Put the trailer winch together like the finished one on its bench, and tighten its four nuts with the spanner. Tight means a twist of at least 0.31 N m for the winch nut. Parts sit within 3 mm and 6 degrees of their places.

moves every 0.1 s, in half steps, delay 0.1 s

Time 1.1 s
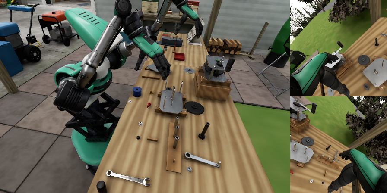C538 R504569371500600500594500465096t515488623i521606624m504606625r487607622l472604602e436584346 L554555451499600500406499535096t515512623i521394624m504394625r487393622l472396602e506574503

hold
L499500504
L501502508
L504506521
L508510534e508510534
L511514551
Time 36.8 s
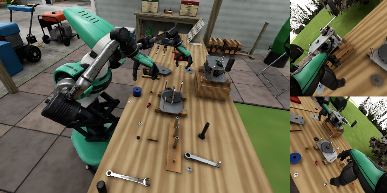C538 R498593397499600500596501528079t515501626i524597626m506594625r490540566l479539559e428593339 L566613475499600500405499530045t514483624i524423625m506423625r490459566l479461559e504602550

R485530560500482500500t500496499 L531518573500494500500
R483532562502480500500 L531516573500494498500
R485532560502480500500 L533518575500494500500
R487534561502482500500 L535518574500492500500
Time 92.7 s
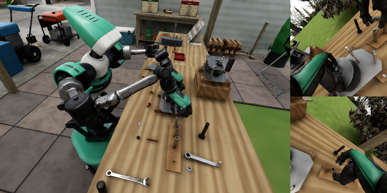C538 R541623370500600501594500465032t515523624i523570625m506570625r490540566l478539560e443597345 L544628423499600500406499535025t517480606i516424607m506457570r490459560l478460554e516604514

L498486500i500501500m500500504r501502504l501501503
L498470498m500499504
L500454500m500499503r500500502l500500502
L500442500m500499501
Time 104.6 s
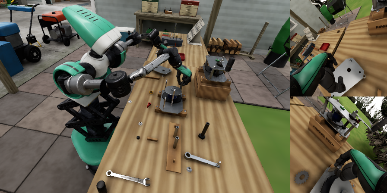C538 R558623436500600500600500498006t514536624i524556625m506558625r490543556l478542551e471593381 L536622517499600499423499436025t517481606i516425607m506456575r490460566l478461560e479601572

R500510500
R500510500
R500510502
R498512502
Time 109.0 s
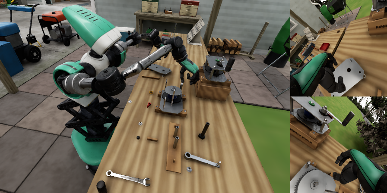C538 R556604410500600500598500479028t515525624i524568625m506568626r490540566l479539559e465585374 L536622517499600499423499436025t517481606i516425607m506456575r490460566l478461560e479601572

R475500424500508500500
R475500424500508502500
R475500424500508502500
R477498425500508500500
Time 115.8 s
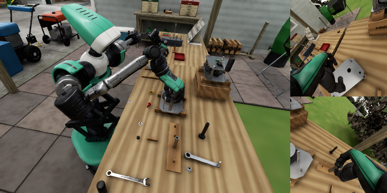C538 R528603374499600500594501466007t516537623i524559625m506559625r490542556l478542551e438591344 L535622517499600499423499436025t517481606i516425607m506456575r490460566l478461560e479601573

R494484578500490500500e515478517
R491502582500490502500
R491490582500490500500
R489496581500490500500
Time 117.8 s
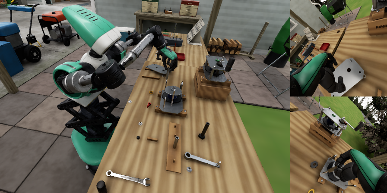C538 R534602441499600500598501481007t516537623i524559625m506558625r490542556l478542551e464579378 L536622517499600499423499436025t517481606i516425607m506456575r490460566l478461560e479601572

R498498500
hold
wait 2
R500500498
R503500496
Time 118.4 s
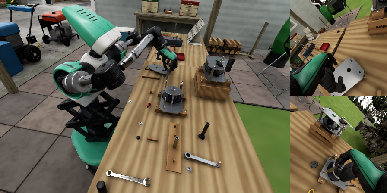C538 R534602441499600500598501481007t516537623i524559625m506558625r490542556l478542551e464579378 L536622517499600499423499436025t517481606i516425607m506456575r490460566l478461560e479601572

R503500496
R502500498
R500504500
R498506500
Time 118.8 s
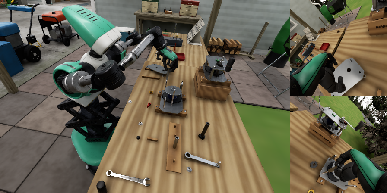C538 R535603440499600500598501481007t516537623i524559625m506558625r490542556l478542551e464580377 L536622517499600499423499436025t517481606i516425607m506456575r490460566l478461560e479601572

R498510500
R500510498
R500510498
R498510500
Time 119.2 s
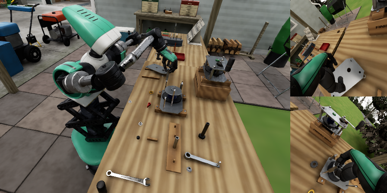C538 R535605440500600500598501482007t516537623i524559625m506558625r490542556l478542551e464580377 L536622517499600499423499436025t517481606i516425607m506456575r490460566l478461560e479601572

R498510502
R498510502
R498512500
R498512500
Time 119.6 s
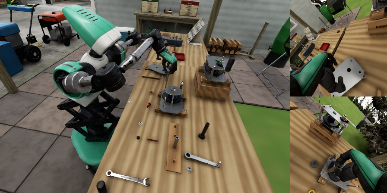C538 R535607440500600500598500481007t516537623i524559625m506558625r490542556l478542551e464581376 L536622517499600499423499436025t517481606i516425607m506456575r490460566l478461560e479601572

R500510500
R500510500
R500510500
R498510500t500510497m499494497r500501500
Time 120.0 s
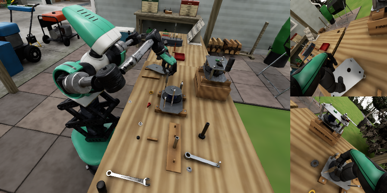C538 R535609440499600500598501481007t516537623i524559625m506558625r490542556l478542551e464582375 L536622517499600499423499436025t517481606i516425607m506456575r490460566l478461560e479601572

R498510502
R498510500
R500510500
R498510500
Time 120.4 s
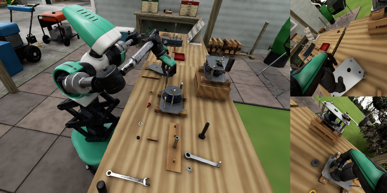C538 R534612440500600500598500481006t515537623i524558625m505558624r490543556l478542551e464583375 L536622517499600499423499436025t517481606i516425607m506456575r490460566l478461560e479601572

R498510500
R498510500
R500510500
R500512500
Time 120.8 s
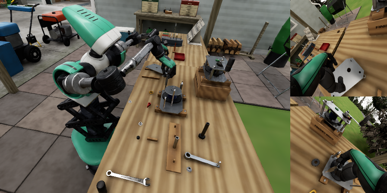C538 R534614440500600500598500481006t515537623i524559625m505558624r490543556l478542551e465584374 L536622517499600499423499436025t517481606i516425607m506456575r490460566l478461560e479601572

R500512500
R500510500
R500510500
R498510500
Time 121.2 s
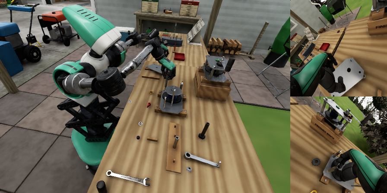C538 R534617440499600500598501481006t515537623i524558625m505558624r490543556l478542551e465585374 L536622517499600499423499436025t517481606i516425607m506456575r490460566l478461560e479601572

R498510500
R500510500
R500510500
R500510500
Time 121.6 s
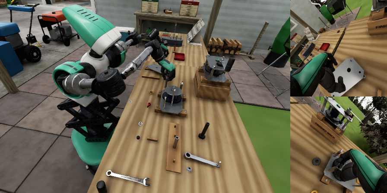C538 R534619440500600500598500481006t515537623i524558625m505558624r490543556l478542551e465586373 L536622517499600499423499436025t517481606i516425607m506456575r490460566l478461560e479601572

R500512500
R500512500
R498510500
R498510500
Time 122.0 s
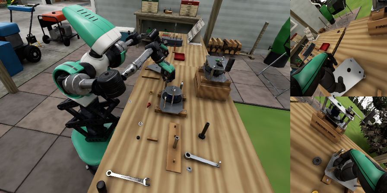C538 R535621440499600500598501481006t515537623i524558625m505558624r490543556l478542551e465587373 L536622517499600499423499436025t517481606i516425607m506456575r490460566l478461560e479601572

R500510500
R500510500
R498510500
R498512500
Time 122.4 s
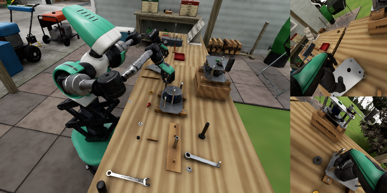C538 R534624440500600500598500481006t515537623i524558625m505558624r490543556l478542551e465589372 L536622517499600499423499436025t517481606i516425607m506456575r490460566l478461560e479601572

R500512500
R500510500
R498510500
R498510498
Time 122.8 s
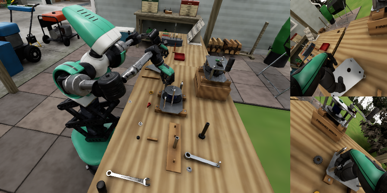C538 R534626440500600500598500481006t515537623i524558624m505558624r490543556l478542551e465589372 L536622517499600499423499436025t517481606i516425607m506456575r490460566l478461560e479601572

R500498500
hold
R500498500
hold
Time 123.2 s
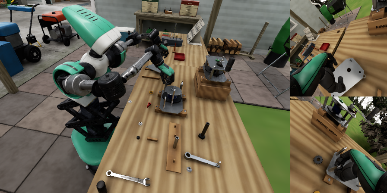C538 R535626440499600500598501481006t515537623i524558624m505558624r490543556l478542551e465589372 L536622517499600499423499436025t517481606i516425607m506456575r490460566l478461560e479601572

hold
hold
Rt500507498i499496499m501497499
Rt500502500i500499500m500499500
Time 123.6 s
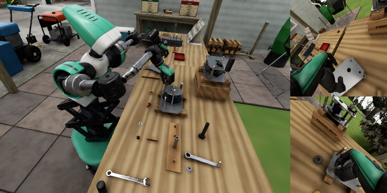C538 R534626440500600500598501481006t515537623i524558625m505558624r490543556l478542551e465589372 L536622517499600499423499436025t517481606i516425607m506456575r490460566l478461560e479601572

Rt500499500i500501500m500501500
Rt500499500i500501500m499501500
Rt500498500i500502500m500502500
Rt500498500i500503500m500503500
Rt500493500i500507500m500507500r500499502l500499501
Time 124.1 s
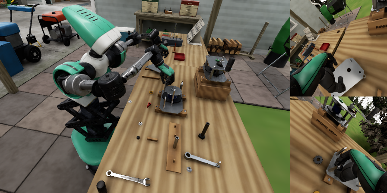C538 R534626440500600500598501481011t515534624i524561625m505560624r490543556l478542551e465589372 L536622517499600499423499436025t517481606i516425607m506456575r490460566l478461560e479601572

Rt500493500m500507500l500498503
Rt500494500r500498506l501498506
Ri500502500m501503501r500499504l500499504
Rt500498500l500500503
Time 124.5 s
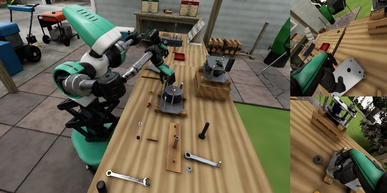C538 R534626440500600500598501481025t515527624i524567625m506567625r490541562l478540556e465589372 L536622517499600499423499436025t517481606i516425607m506456575r490460566l478461560e479601572

Rr500500502l500500502
hold
Rr500500502
Rr500500502l501500501
Rr500500502
R498494500
R498484500l500499501
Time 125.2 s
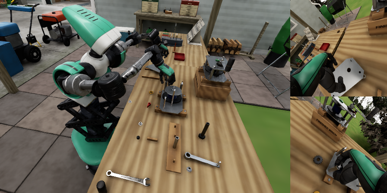C538 R534626440499600500598501481027t515526624i524568625m506568625r490541565l479540559e465589372 L536622517499600499423499436025t517481606i516425607m506456575r490460566l478461560e479601572

R500470500
R500458500
R499444496
R494438489500502500500
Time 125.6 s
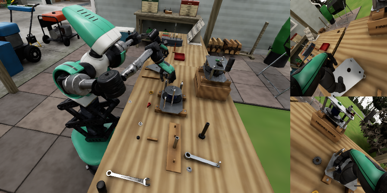C538 R534621440499600500598501481027t515526624i524568625m506568625r490541566l479539560e465587373 L536622517499600499423499436025t517481606i516425607m506456575r490460566l478461560e479601572

R489446470500504500500
R485458450500508500500
R483466436500508500500
R482468430500508500500
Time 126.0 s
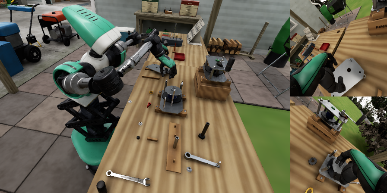C538 R533610434500600500598501478027t515526624i524568625m506568625r490541566l479539560e462583371 L536622517499600499423499436025t517481606i516425607m506456575r490460566l478461560e479601572

R485476426500508500500
R487484426500508500500
R491492425500506500500
R494498424500506502500
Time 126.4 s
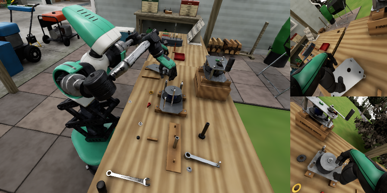C538 R530605420500600501596500473027t515526624i524568625m506568625r490541566l479539560e455583362 L536622517499600499423499436025t517481606i516425607m506456575r490460566l478461560e479601572

R494500422
R496500422498504500500
R496498422498504500500
R496498422500506500500
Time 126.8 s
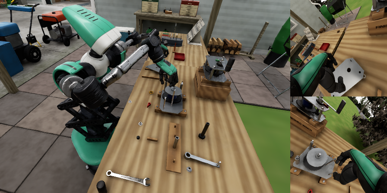C538 R528605404500600500595500470027t515526624i524568625m506568625r490541566l479539560e449586353 L536622517499600499423499436025t517481606i516425607m506456575r490460566l478461560e479601572

R496498422500506500500
R496500422
R496502422500504500500
R498504422500504500500
